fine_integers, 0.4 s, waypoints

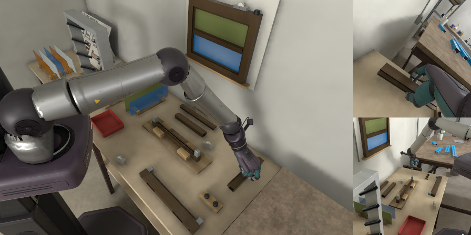R 699 3 60, 1 2 -100, 52 -85 -1, 26, tips 15 27 124, 23 68 125, 6 68 125, -10 42 56, -22 42 51. Camera 316 -446 845, 15 72 -68, 98 -20 0
69874,314,6029,-30090,-8419,-214,2613,1532,2673,12395,2329,6793,12541,641,6780,12509,-1009,4182,5629,-2167,4170,5124

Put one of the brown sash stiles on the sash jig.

68341,1434,9105,-27855,-7377,-2466,1112,1924,6242,10845,2086,4764,11901,546,4862,11692,-1002,4323,5562,-2099,4082,5178
